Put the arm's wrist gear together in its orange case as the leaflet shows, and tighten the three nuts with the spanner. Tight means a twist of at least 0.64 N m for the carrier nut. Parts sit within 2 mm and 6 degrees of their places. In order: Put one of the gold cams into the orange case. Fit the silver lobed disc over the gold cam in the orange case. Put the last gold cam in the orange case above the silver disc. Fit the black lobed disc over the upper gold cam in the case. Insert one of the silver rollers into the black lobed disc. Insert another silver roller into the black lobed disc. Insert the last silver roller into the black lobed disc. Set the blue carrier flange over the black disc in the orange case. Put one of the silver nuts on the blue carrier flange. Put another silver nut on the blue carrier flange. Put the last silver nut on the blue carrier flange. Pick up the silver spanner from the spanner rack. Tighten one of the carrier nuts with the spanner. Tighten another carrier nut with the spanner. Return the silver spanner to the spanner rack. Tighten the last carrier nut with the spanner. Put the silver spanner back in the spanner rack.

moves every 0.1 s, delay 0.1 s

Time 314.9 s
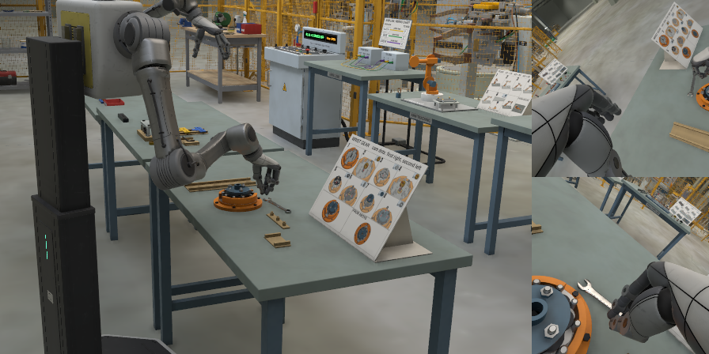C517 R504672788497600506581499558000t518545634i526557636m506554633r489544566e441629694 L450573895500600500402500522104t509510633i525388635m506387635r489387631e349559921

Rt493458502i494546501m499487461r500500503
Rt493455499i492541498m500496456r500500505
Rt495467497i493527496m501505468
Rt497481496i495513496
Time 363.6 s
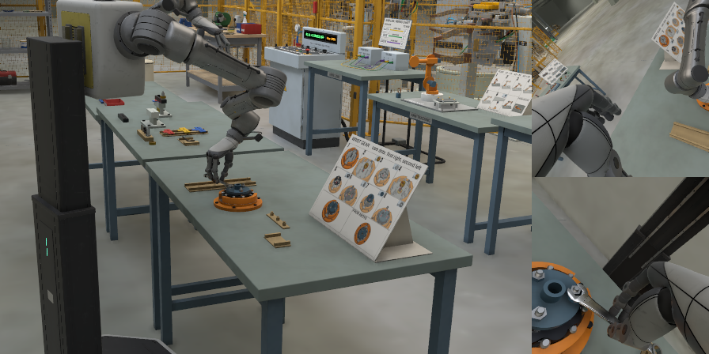C517 R466672818489599499416491447008t516537635i526562636m508561635r489547560e505582761 L450573895500600500402500522104t509510633i525388635m506387635r489387631e349559921

R513500503500523500500t501521493e505501481
R511499502501519500500t501521493
R507499503501512500500t501521493
R502499504501503500500t501521492i498492497
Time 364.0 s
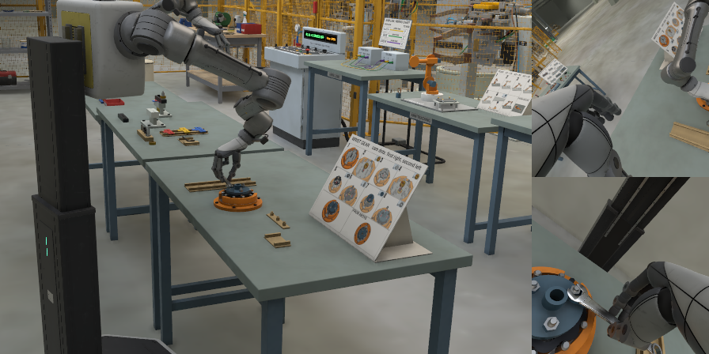C517 R471672820490599502404491472008t516537635i526562636m508561635r489547560e507582754 L450573895500600500402500522104t509510633i525388635m506387635r489387631e348559921

R499499508t501521493
R499498511t501521493
R494496509500494500500t501521493
R486494503500484500500t501521492m498489494
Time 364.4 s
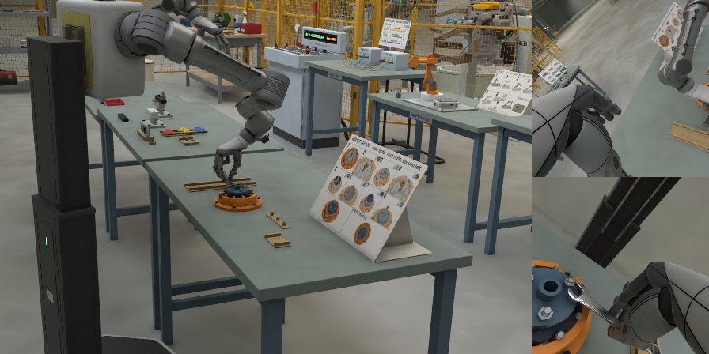C517 R470671824489599502406491468004t517540634i525561635m508560635r489547560e506582759 L450573895500600500402500522104t509510633i525388635m506387635r489387631e349559921

R479494496500474499500t500518493i499491497m498490495
R474496488500466499500t500511496i499493498m499496499e490496530
R472498482500461500500t498492503i501502501m501505504r500496511e489496530
R474499477500459500500t499495503i500499501m501502504e489497527
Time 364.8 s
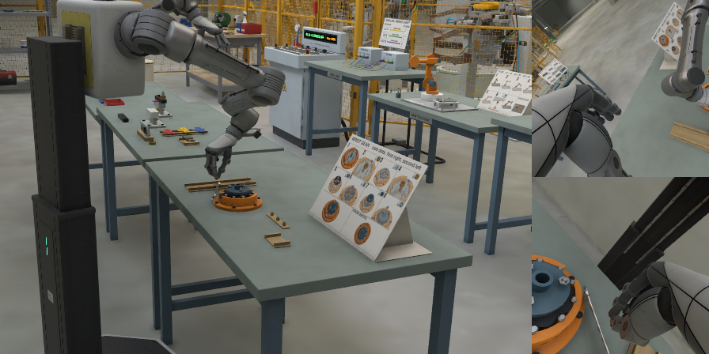C517 R459670820490599498430491429000t518547632i525558635m506554633r489546562e502581770 L450573895500600500402500522104t509510633i525388635m506387635r489387631e348558921

R477500473499459499500t499498502i500497500
R482500470499460499500t500502501i500496500r500500503
R486499468500460500500t500505498i500498499m500497498
R492499474500469500500t501512496i499494498m499493497r500501498
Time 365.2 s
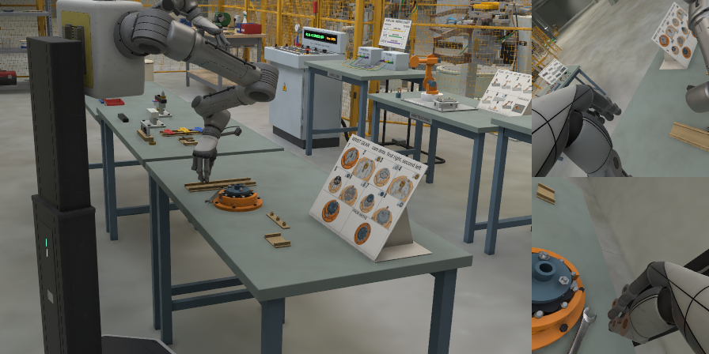C517 R452670808493600493483492402000t517544635i526556635m507555636r489543571e499580776 L450573895500600500402500522104t509510633i525388635m506387635r489387631e349558921

R497500486499485499500t502516494i498492497m499492496r500500497
R499500495t500507498i499496499m500497499r500500497
Rt500502500i499498500m501500500r500500497
R500500499500500500500r500500497
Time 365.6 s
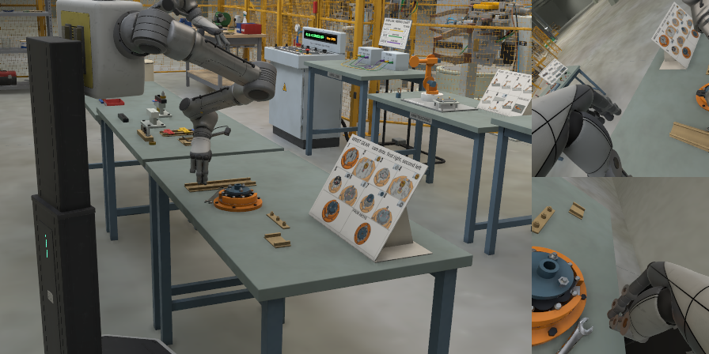C517 R451670805495599491496491400000t518546634i526556636m507553635r489544568e499580778 L450573895500600500402500522104t509510633i525388635m506387635r489387631e349559921

Rt499499500i500504501m500499499
Rt497484503i501517503m498491487r500500499
Rt494463503i499538503m498487468r500500502
Rt493458501i492548499m499492454r500500504
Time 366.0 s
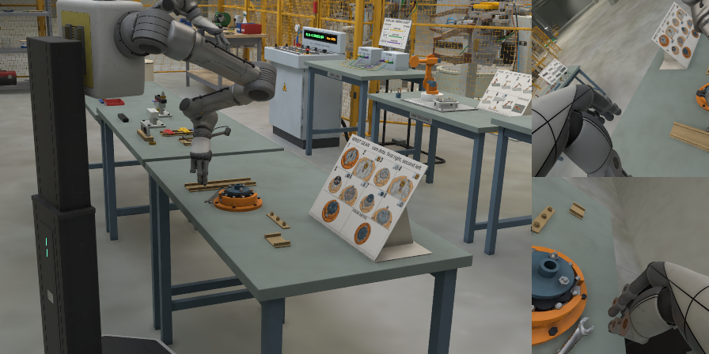C517 R451670805495600491496491400012t515530637i527573639m505544621r489544566e498580778 L450573895500600500402500522104t509510633i525388635m506387635r489387631e349559921

Rt494463496m501502461r500500505
Rt496476495i493521495r500500504
Ri496509497m501503494
Rm501502497
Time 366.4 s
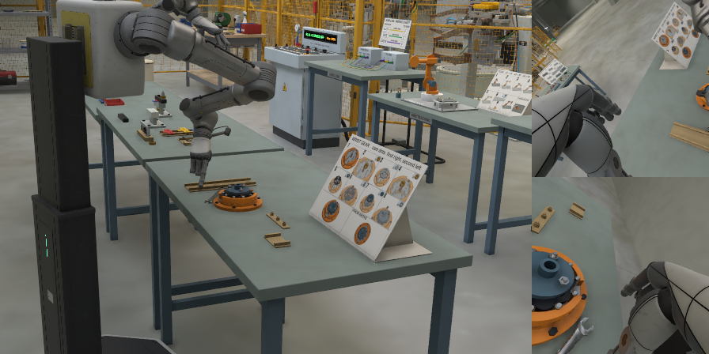C517 R451670805495599491496491400070t509492634i518611635m506546582r489543571e498580778 L450573895500600500402500522104t509510633i525388635m506387635r489387631e349559921

R500498498t500502500i498499500
R500493499500502500500t501507501i500494501
R500488499501504500500t501510501i500491501
R501487501501509500500t501510500i500490500
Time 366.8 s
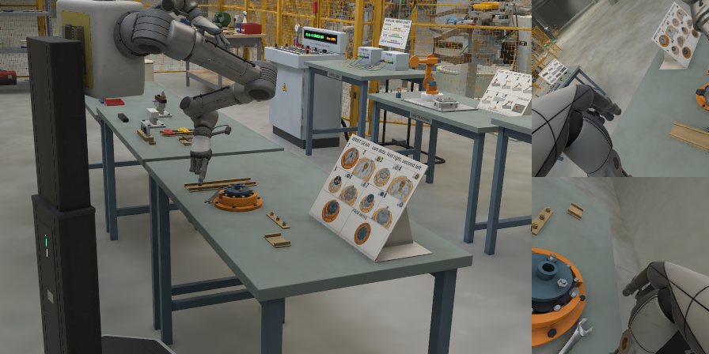C517 R451667805495600492493492401063t510497634i516606636m507547580r489543571e500578777 L450573895500600500402500522104t509510633i525388635m506387635r489387631e349559921

R503490504501515500500t502510500i500490500
R504494506500518499500t502509497i500490497
R504496507500518499500t502510494i500490494
R504497508501519500500t503510491i500490491
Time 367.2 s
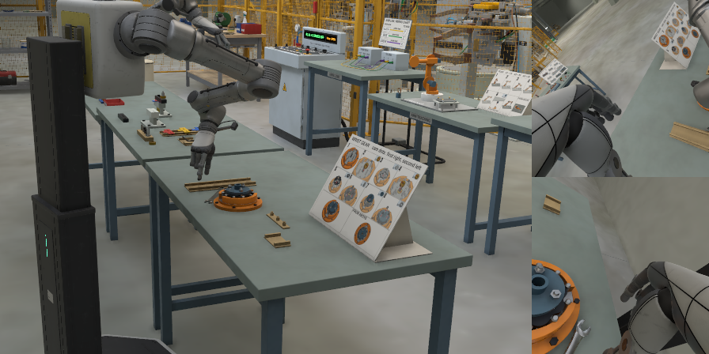C517 R452664808494600494470492405043t512510632i516591633m507547580r489543571e502577773 L450573895500600500402500522104t509510633i525388635m506387635r489387631e349559921

R505498508501519500500t502510491i500490491
R505499507501518499500t502510494i500490494
R505499508501518499500t502509497i501490497
R504499507501519499500i501490500
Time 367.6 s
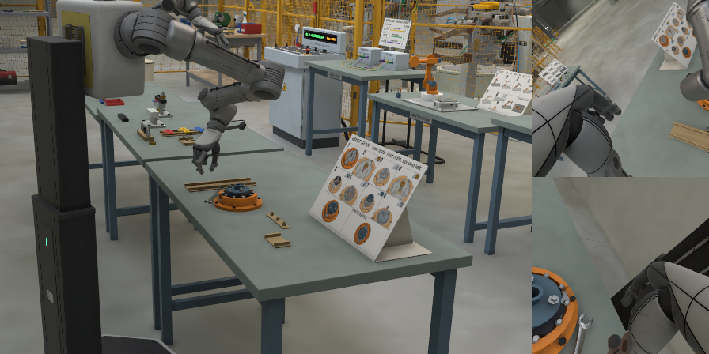C517 R455664812494600497444494417024t515523623i517579624m507547580r489543571e504578768 L450573895500600500402500522104t509510633i525388635m506387635r489387631e349559921

R504499507501519499500i501495500
R505500508501519499500t501503500i501495500e504500491
R505501508501518499500t500503500e503500492
R504502508501518499500t501504500e502502491
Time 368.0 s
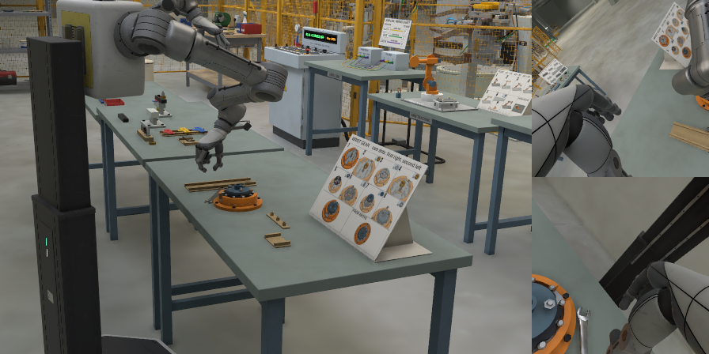C517 R457664816495600499423496436016t516527622i518571624m507547580r489543571e506578764 L450573895500600500402500522104t509510633i525388635m506387635r489387631e349559921

R504502508501519500500t500501500
R504502507501519500500t500504499i500495499m500500499r500500499
R504503507501518499500t501502500i499500500m500499500r501500500
R504503507500518499500t500504499i500497499r500500499
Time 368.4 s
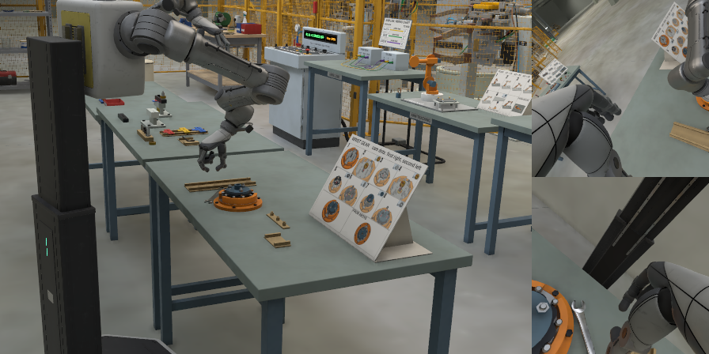C517 R459666821496600500408497460011t516530622i518568623m507547579r489543571e507580759 L450573895500600500402500522104t509510633i525388635m506387635r489387631e348558921

R504504506500519499500t500501500i500502500m500500501r500500501
R504505506501519499500
R504505507501518499500
R503506506500518499500e501503492
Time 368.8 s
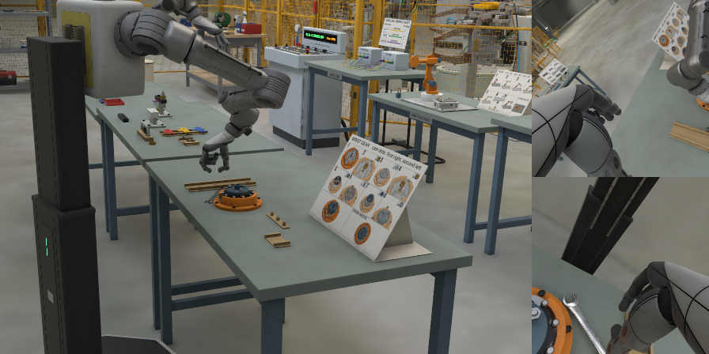C517 R461668824498600500401498487011t517531622i518570623m507547580r489543572e507582754 L450573895500600500402500522104t509510633i525388635m506387635r489387631e348558921

R502507505500518499500
R502508503500519499500
R502508502500518499500
R501510501501514499500
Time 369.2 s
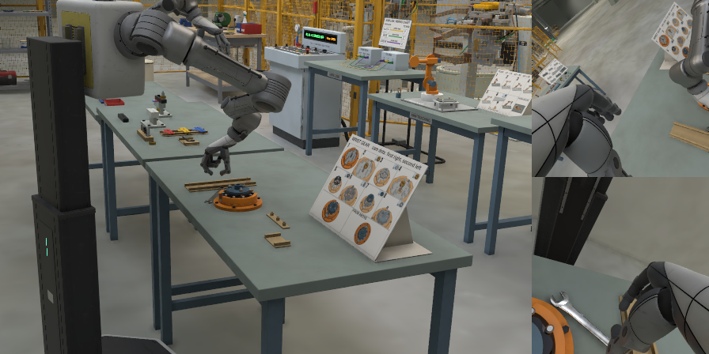C517 R462672826499600499401500515011t517531622i518570623m507547580r489543572e507584750 L450573895500600500402500522104t509510633i525388635m506387635r489387631e349559921

R500511500501509499500
R499508499501505500500
R499503499
hold
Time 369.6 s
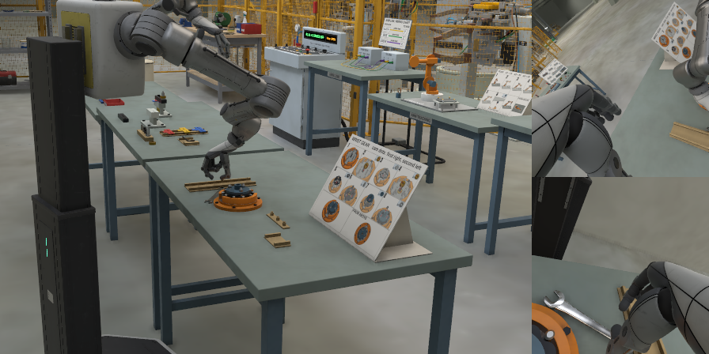C517 R462675827500600500403500524011t517531622i518570623m507547580r489543572e506587747 L450573895500600500402500522104t509510633i525388635m506387635r489387631e349559921

hold
R500508499
R500517499500499500500
R499522499
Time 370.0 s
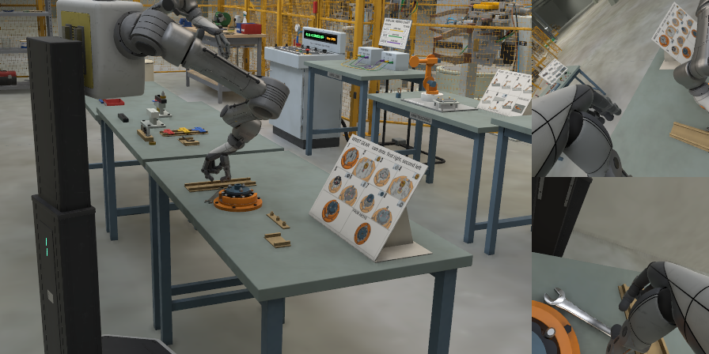C517 R462679827500600500403500523011t517531622i518570623m507547580r489543572e505589748 L450573895500600500402500522104t509510633i525388635m506387635r489387631e349559921

R499523499500499499500
R499521499
R500517498
R500509499
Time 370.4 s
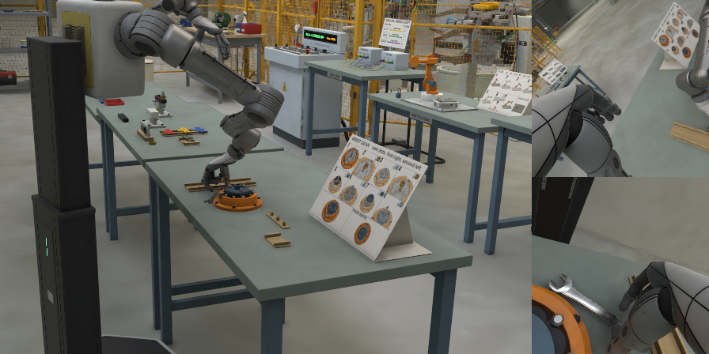C517 R462688827500600500403500522011t517531622i518570623m507547580r489543572e501594750 L450573895500600500402500522104t509510633i525388635m506387635r489387631e349559921

R500502499
hold
Ri499501501
hold
R500501498
R500502498i499501502
hold
Ri499502502
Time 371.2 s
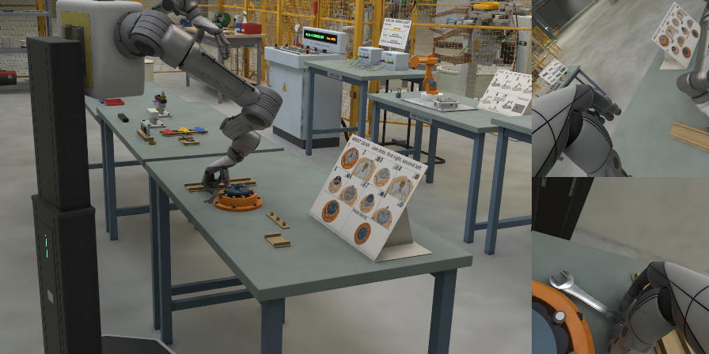C517 R462689827500600500403500522010t517531622i518569623m507547580r489543572e501595750 L450573895500600500402500522104t509510633i525388635m506387635r489387631e349559921

hold
Ri499503502
Rt500501501i499500502
R501501498t500504500i500497501
R501500498500501500500
Rt501505500i501495501
Rt501505500i501495500
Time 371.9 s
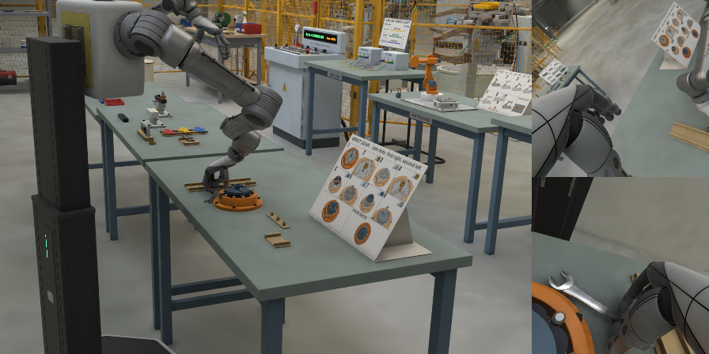C517 R462689827500600500403500523005t517535622i518566623m507547580r489543572e501595750 L450573895500600500402500522104t509510633i525388635m506387635r489387631e349559921

R501500498
Rt500500499i500496500
Rt500501500i500499500r500500499
Rt500504499i500497499m500500498r500500498
Rt500506499m500500496r500500497
Ri500496498r500500497
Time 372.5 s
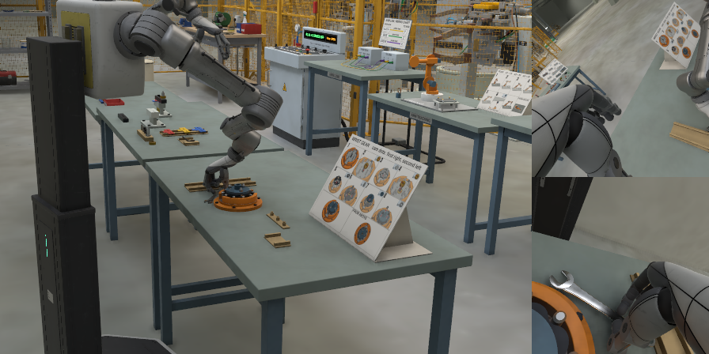C517 R462689827500600500403500523000t518538622i519562623m507547579r489543570e501595750 L450573895500600500402500522104t509510633i525388635m506387635r489387631e349559921

Rt500505499m500500497r500500497
Rt500504499m500500497r500500497
Rt500504499m500500497r500500497
hold
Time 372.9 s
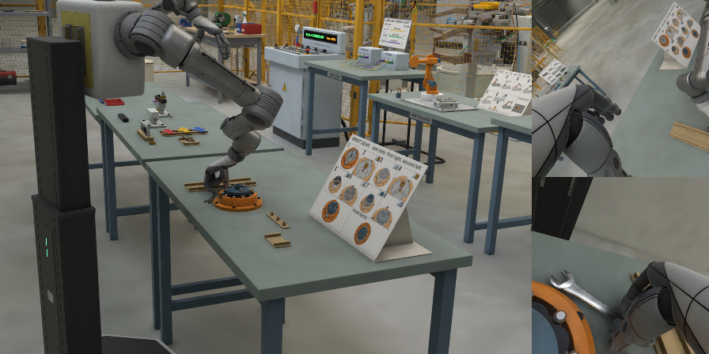C517 R462689827500600500403500523000t518539622i519562623m507547574r489544566e501595750 L450573895500600500402500522104t509510633i525388635m506387635r489387631e349559921

R499500498t500504499m500500497r500501498
R494500495e501498501
R488500491
R485500490t500505499r500501498
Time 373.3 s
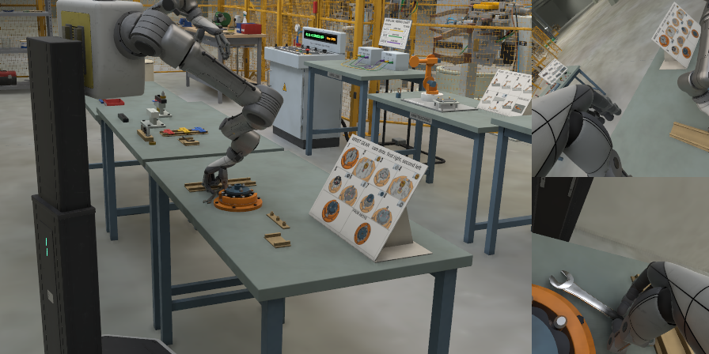C517 R460689826500600500403500523000t518539622i519562623m507547572r489544564e501594749 L450573895500600500402500522104t509510633i525388635m506387635r489387631e349559921

R484500489
R484499489
R486499491
R492500494
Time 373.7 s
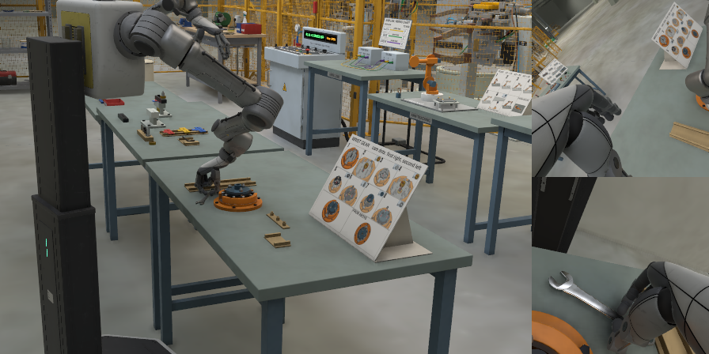C517 R453688822500600500403500523000t518539622i519562623m507547571r489545563e501595746 L450573895500600500402500522104t509510633i525388635m506387635r489387631e349559921

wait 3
Rt500502499i500498499
Rt500500501i500499500
Rt500499500i500501500
Rt500499500
Rt500499500i500502500
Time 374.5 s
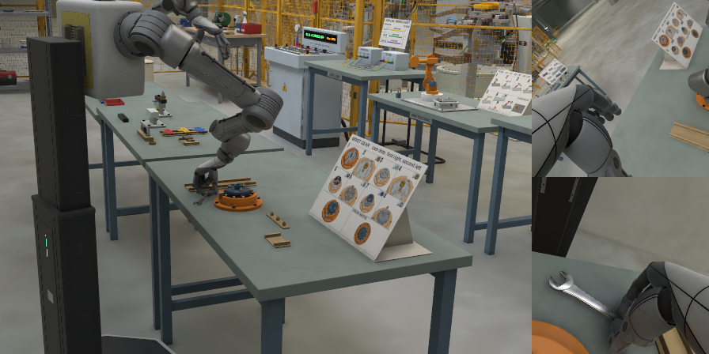C517 R453689821500600500403500523001t518538622i519563623m507547571r489545563e501596746 L450573895500600500402500522104t509510633i525388635m506387635r489387631e349559921

Rt500498500i500502500
Rt499494500i499506500
Rt499493500i499508500m500500504r500499504
Ri499505501m500500506r500499506
Rm499500506r500499506
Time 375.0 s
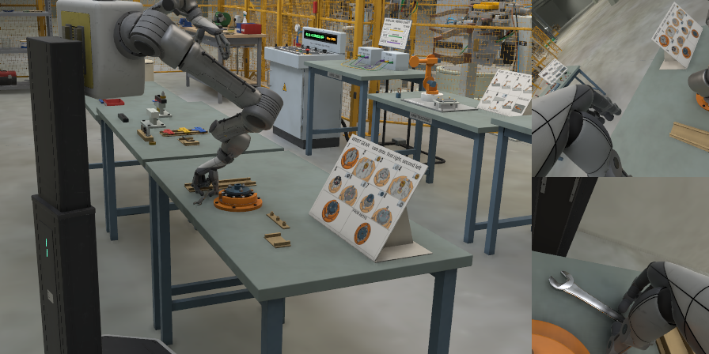C517 R453689821500600500403500523010t517533622i518570623m507547574r489545565e501596746 L450573895500600500402500522104t509510633i525388635m506387635r489387631e349559921

Rt500499500m499500505r500499505
hold
Rm500500502
Rr500500501
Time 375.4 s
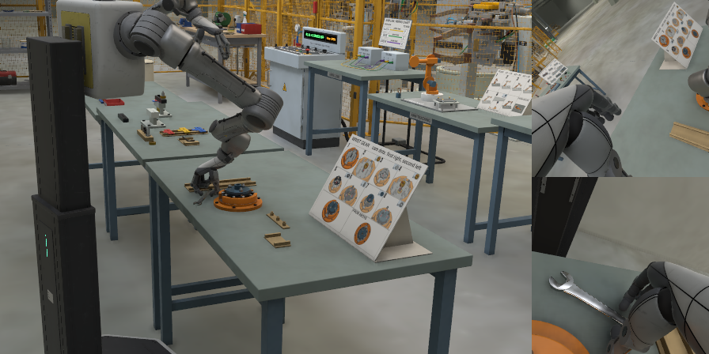C517 R453689821500600500403500523011t516531622i518570624m507547580r489543571e501596746 L450573895500600500402500522104t509510633i525388635m506387635r489387631e349559921

hold
R499499497
R499498494500499500500
R497498490500498500500
R496499487
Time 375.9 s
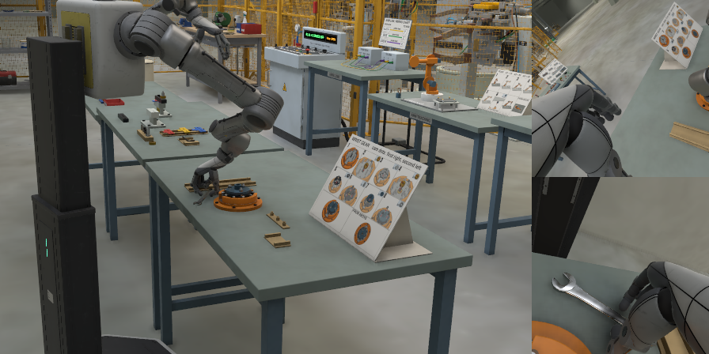C517 R453688819500600500402500522012t516531622i518571624m507547580r489543571e501595745 L450573895500600500402500522104t509510633i525388635m506387635r489387631e349559921

R496500486
R497501488
R498501492
R498501496
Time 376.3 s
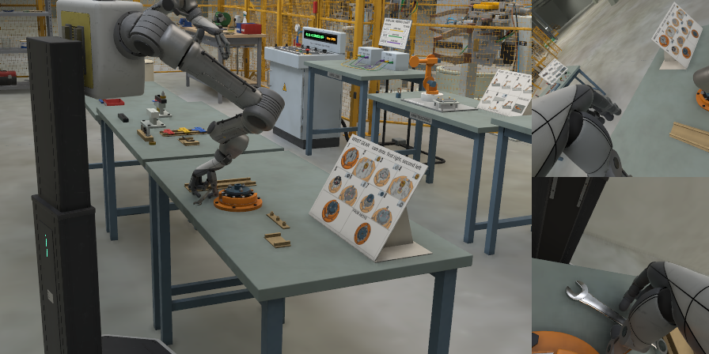C517 R451688815500600500402500522011t516531622i518571624m507547580r489543571e502595741 L450573895500600500402500522104t509510633i525388635m506387635r489387631e349559921

R499502498
hold
hold
R499500498t500502500i500499501
R499500499500499499500t501505500i501496501
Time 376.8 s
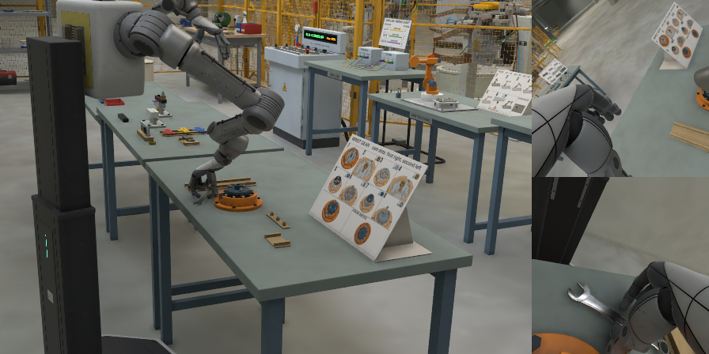C517 R451689815500600500402500522011t516531622i518570623m507547580r489543571e502595741 L450573895500600500402500522104t509510633i525388635m506387635r489387631e349559921

hold
Rt501505500i501495500
Rt501505500i500495500
Rt501505500i500495500
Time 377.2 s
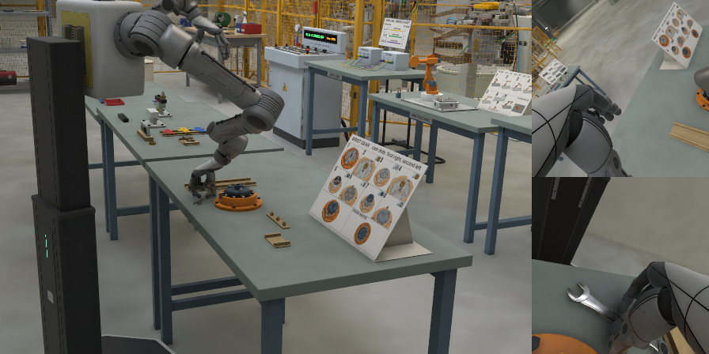C517 R451689815500600500402500521002t517537622i519565623m507547580r489543571e502595741 L450573895500600500402500522104t509510633i525388635m506387635r489387631e349559921

Rt500501500i500496500
Rt500501500i500499500
Rt500504498i500497498m500500499r500500498
Rt500506498i500496498m500500496r500500497
Rr500500497
Ri501496499m500500497r500500497
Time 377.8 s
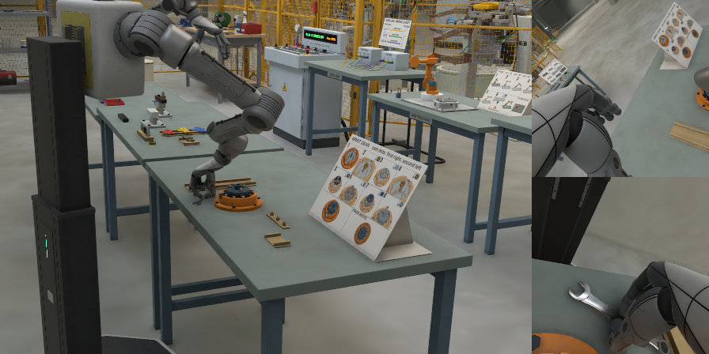C517 R451689815500600500402500521000t518539622i519563623m507547577r489543569e502595741 L450573895500600500402500522104t509510633i525388635m506387635r489387631e349559921

Rt500505499m500500497r500500497
Rt500505499m500500497r500500497
Rt500505499m500500497r500501497
R500497499
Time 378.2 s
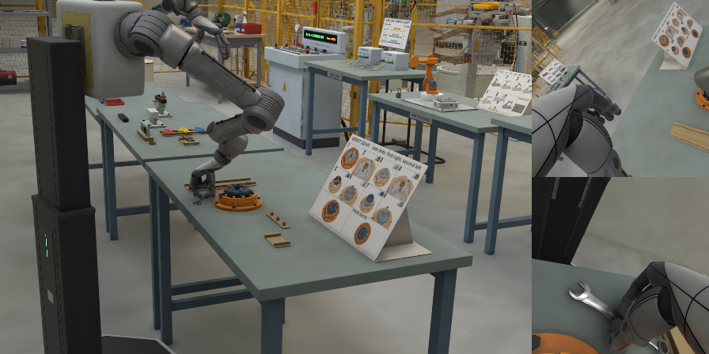C517 R451689815500600500402501521000t518539622i519563623m507547573r489544565e502595741 L450573895500600500402500522104t509510633i525388635m506387635r489387631e349559921

R499492499t500505498m500501498r500501498
R499484499
R499476499t500506498i500494498m500501498r500501499
R500467499t500505498i501493497m500500498r500501498
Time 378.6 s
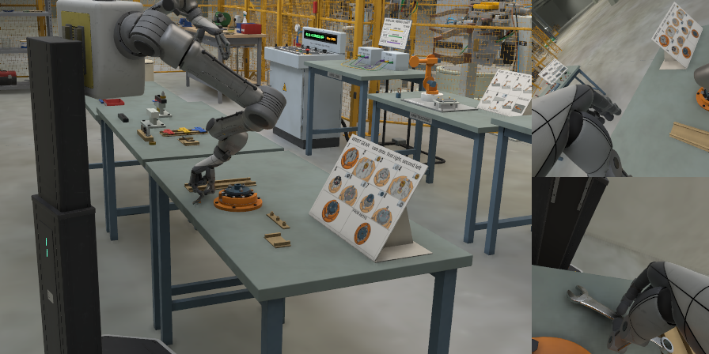C517 R451682815501600500402501521000t518541622i519563624m507548571r489545563e504592740 L450573895500600500402500522104t509510633i525388635m506387635r489387631e349559921

R500461498
R502467495500499501500t500505499m500501498r500501498
R505477491500498501500
R511482481500496500500e510480489
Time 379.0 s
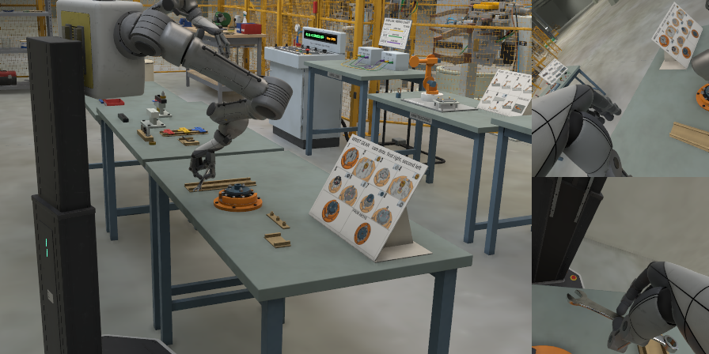C517 R452669813500600501402500519000t518541622i519563624m507549569r489546561e508585737 L450573895500600500402500522104t509510633i525388635m506387635r489387631e349559921

R517483470499494500500
R521485463499493500500
R523488459500493501500
R525490458500493501500
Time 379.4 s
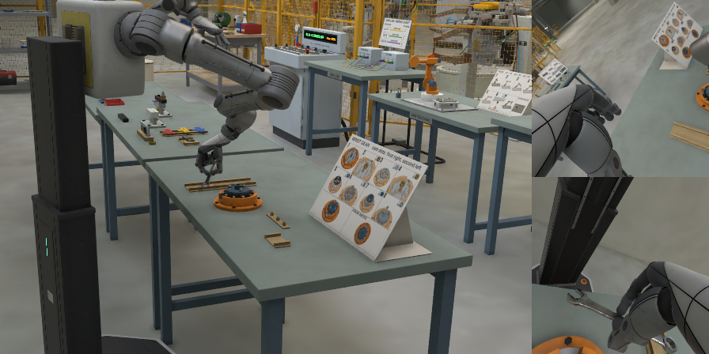C517 R461662799500600501401500510000t518541622i519563624m507549568r489546561e513575725 L450573895500600500402500522104t509510633i525388635m506387635r489387631e349558921

R525493458499493500500
R524495458499493500500
R524496458499493500500t500504498m500500499
R525496458499493500500e500479474
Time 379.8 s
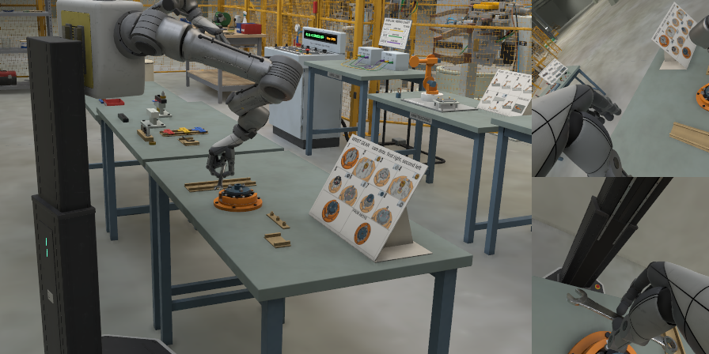C517 R471660781500600501400500500000t518541622i519563624m507549568r489546561e513566711 L451573895500600500402500522104t509510633i525388635m506387635r489387631e349559921

R525497458499493500500e499479476
R525498458499493500500
R525499458499493500500t500505499i501493496
R525499458499493500500
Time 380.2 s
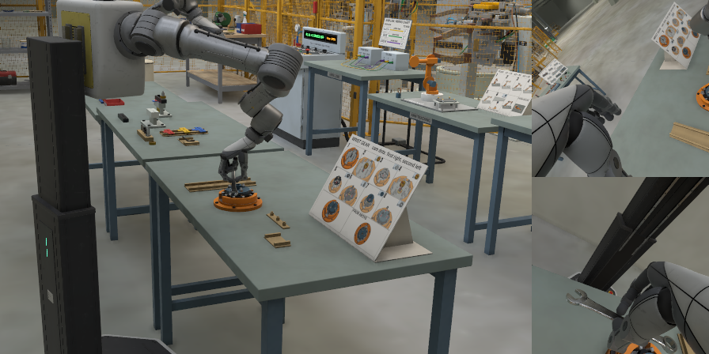C517 R482659763500600501401500490000t518540622i519563624m507549568r489546561e512558699 L451573895500600500402500522104t509510633i525388635m506387635r489387631e349559921

R525500458499493500500t500505499
R524501458499493500500t500505498
R525501459499493499500t500505498
R524502459499494499500t500506498e495488487
